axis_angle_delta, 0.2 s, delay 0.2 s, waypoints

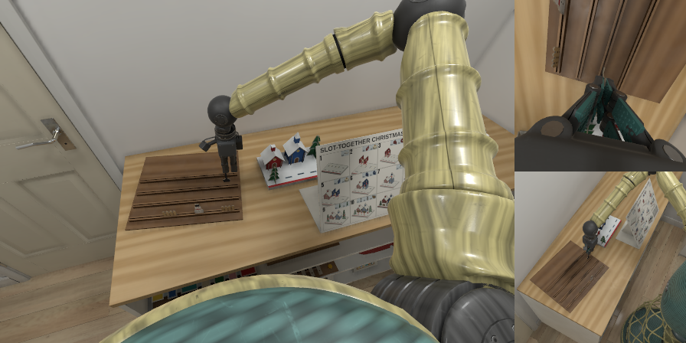R 682 -170 120, 0 1 -100, 95 -30 0, 2. Base. Head -24 49. Camera 121 -32 741, 61 -26 -75, -40 -92 0

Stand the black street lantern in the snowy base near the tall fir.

position: 0.0 -0.1 0.4; rotation: 0.18 0.20 -0.96 0.3; gripper: 0.0
base: 0.0 0.0 0.0
head: 0.7 -0.1
